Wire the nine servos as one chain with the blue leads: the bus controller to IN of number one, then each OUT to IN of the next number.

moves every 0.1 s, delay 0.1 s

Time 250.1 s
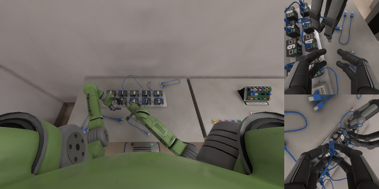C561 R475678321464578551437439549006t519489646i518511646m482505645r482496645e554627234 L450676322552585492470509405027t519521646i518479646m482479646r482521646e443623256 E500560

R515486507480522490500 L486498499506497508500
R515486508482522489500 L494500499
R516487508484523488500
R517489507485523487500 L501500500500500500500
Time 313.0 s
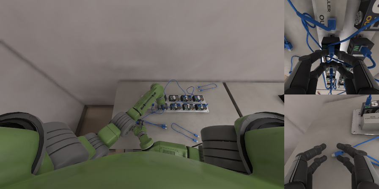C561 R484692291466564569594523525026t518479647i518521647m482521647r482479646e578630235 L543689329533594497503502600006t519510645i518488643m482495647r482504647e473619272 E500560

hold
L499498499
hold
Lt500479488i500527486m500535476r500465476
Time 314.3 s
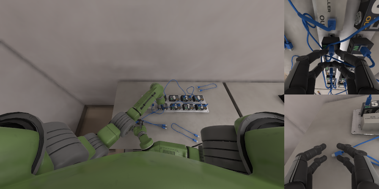C561 R484692292466564569594523525026t518479647i518521647m482521647r482479646e578630235 L543689329533594497503502600022t519519646i518481644m482487647r482511647e473619272 E500560

L500498498t500501501i500496501m500495500r500507500
L502489495t500506501i500490501m500491500r500509500
L503477492t500512500i500482501m500487500r500513500
L500466493t500516500i500476500m500483500r500517500
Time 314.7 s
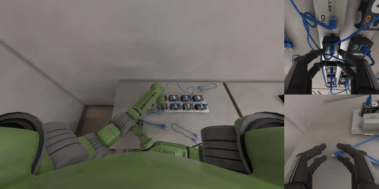C561 R484692292466564569594523525026t518479647i518521647m482521647r482479646e578630235 L543687329533594497503502600035t519523647i518473646m482477647r482523647e473619272 E500560

L497458495t500517500i500471498m500482500r500518500
L494455498t500515500m500484500r500516500
L493456500i500495499m500490499
L494464500i500506500
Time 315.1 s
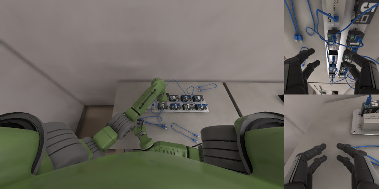C561 R484692292466564569594523525026t518479647i518521647m482521647r482479646e578630236 L543670327533594498503501600084t519543647i518444646m482457647r482543647e472615270 E500560

L495474500i500510501
L497486500m500499500
hold
L499499499
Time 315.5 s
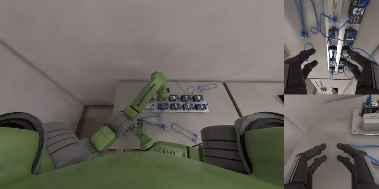C561 R484692292466564569594523525026t518479647i518521647m482521647r482479646e578630235 L541659327533594498503502600082t519548647i518451646m482453646r482548647e471611270 E500560

hold
R500499499499500500500 L499499499500499500500t500498500i500503500m500503500r500498500
R503497497497502503500 L497500498499495501500t500493500i500509500m500508500r500493500
R506493494495506507500 L494501497497490501500t500489500i500512500m500512500r500489500
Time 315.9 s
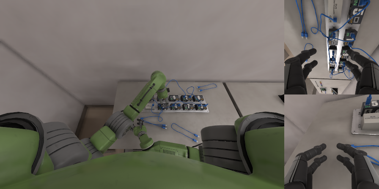C561 R484692291466565568594524525026t518479647i518521647m482521647r482479646e578630235 L541659327533594498501502600078t519547647i518453646m482453647r482547647e471610270 E500560

R512488490491510512500 L490503496494483502500i500512500m500512500r500489500
R518484487487514517500 L486504495493476503500t500490500i500512500m500512500r500488500
R520482486484516519500 L484505494492473504500t500488500i500512500m500512500r500488500
R520482487484516518500 L484505494492472503500t500488500i500512500m500512500r500487500
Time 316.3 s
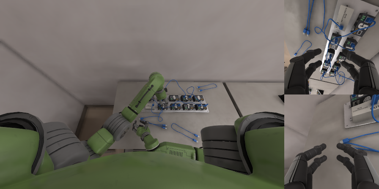C561 R491687287463568564589545503026t518479647i518521647m482521647r482479646e585626234 L536660326530595498472510596051t519534647i518467646m482467647r482534647e469610268 E500560

R520482488484517517500 L483505494492472503500t500497500i500502500m500502500r500497500
R519481488484517517500 L483504494492472504500t500490497i500514497m500514496r500485496
R519481488484517516500 L482504494493472504500t500497500i500502500m500503500r500497500
R518483489485516515500 L482505494493473503500t500494499i500507499m500508499r500492498
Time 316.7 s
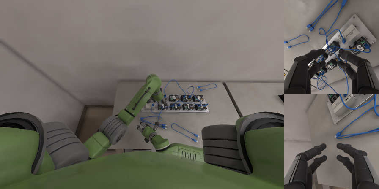C561 R500679282460572556571563469026t518479647i518521647m482521647r482479646e596618229 L529663324526597499435518574029t519523646i518479645m482479645r482521646e466609264 E500560

R513487492489512511500 L482506493493473503500t500486495i500519493m500519493r500480492
R507492495493507506500 L482506493494472503500t500498499i500503499m500503499r500496499
R503497497 L481506493494471504500t500504501i500495502m500494502r500506502
R500499499499500501500 L481506492494472504500t500508504r500513505
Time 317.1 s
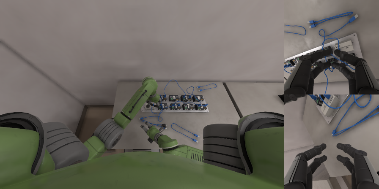C561 R505674279458574551555566450026t518479647i518521647m482521647r482479646e602612223 L521665321522598500410520538011t519515644i518489643m482489643r482510643e462609260 E500560

Re502514497 L481507492494472503500t500504502e492512491
Re502514501 L482508492495471503500i500497501e492516490
Re503514504 L482509491495471503500e492507490
Re503514504 L482510491495472503500e492504490
